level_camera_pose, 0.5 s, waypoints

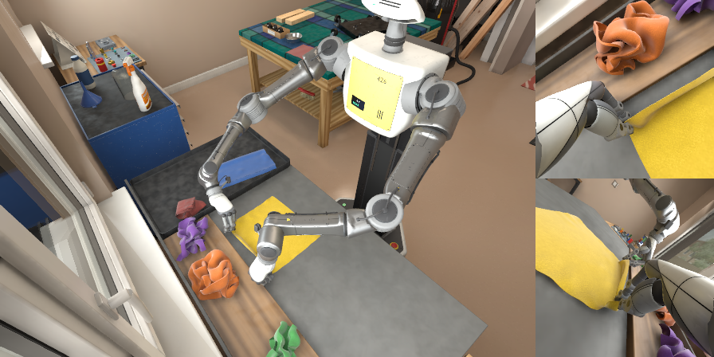R -223 1034 736, 4 92 -39, 58 -34 -74, 0, tips 18 46 134, 27 53 135, 7 52 135, -11 54 132. L -72 1033 543, 31 88 36, 71 -47 52, 0, tips 17 -41 135, 25 -54 135, 6 -52 135, -11 -54 131. Base. Camera 1061, -5 72 70, 100 7 0
R444759434504592461558466426000t500500500i500500500m500500500r500500500 L482758386531588536571453552000t500500500i500500500m500500500r500500500 B500500500

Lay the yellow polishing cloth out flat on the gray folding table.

R440753439503593463558469425037t497478500i498524500m500525501r500523499 L483752382525592531574461555038t498516499i500477500m500474499r500476499
